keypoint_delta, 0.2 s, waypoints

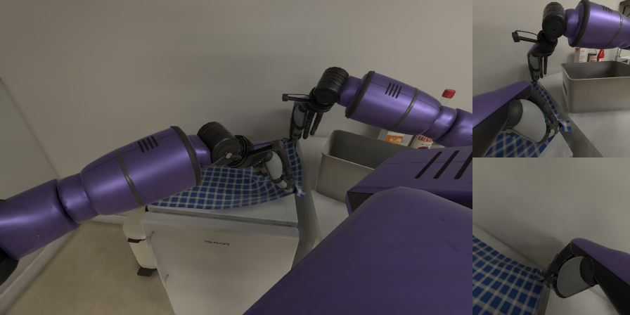R 274 472 862, -6 99 11, 12 -10 99, 0, tips 25 81 214, 37 96 219, 7 94 217, -22 93 213, -48 96 191. L 185 490 547, 54 84 -11, -31 8 -95, 0, tips 27 -69 216, 29 -95 218, 12 -79 110, -18 -75 98, -39 -73 89. Head -38 34. Camera 599, 0 57 82, 100 -1 0

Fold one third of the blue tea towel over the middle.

R501499501498501497499500506t504518492i498486495m500496498r500502500l500501500 L500499500500501501500501501t503474490i504525490m500500501r500500499l501500500 E500499
